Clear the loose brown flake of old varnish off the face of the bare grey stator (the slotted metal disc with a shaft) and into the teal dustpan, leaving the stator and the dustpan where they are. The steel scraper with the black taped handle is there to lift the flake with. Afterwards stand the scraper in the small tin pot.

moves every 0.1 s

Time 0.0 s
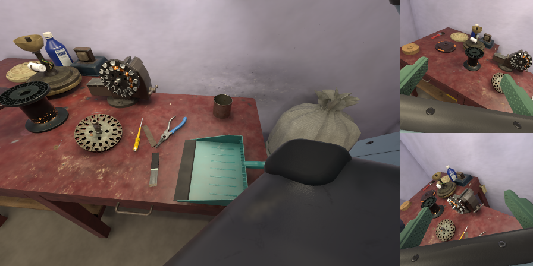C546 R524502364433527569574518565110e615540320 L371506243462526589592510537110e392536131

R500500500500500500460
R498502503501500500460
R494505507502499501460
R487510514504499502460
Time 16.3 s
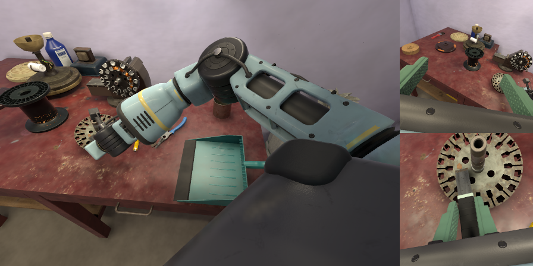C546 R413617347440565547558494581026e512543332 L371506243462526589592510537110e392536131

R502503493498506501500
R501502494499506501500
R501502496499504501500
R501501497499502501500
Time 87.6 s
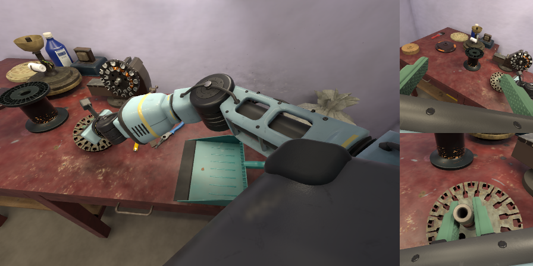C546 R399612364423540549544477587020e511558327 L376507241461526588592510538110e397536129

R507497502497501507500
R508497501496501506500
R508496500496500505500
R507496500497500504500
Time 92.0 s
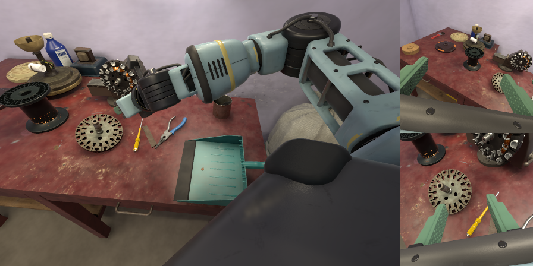C546 R442583357436557552563500578060e552534344 L371506243462526589592510537110e392536131

R502498500
hold
hold
hold
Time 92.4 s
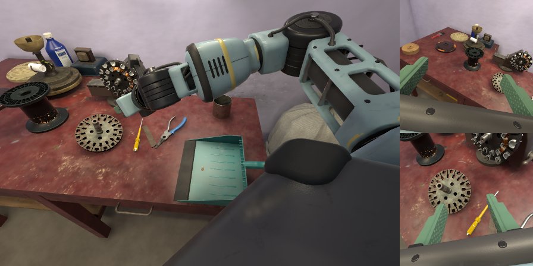C546 R443582357437557552564501577060e552534344 L371506243462526589592510537110e392536131

hold
hold
hold
hold
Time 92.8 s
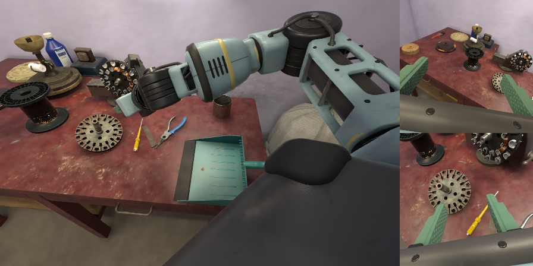C546 R443582357437557552564501577060e552534344 L371506243462526589592510537110e392536131

done
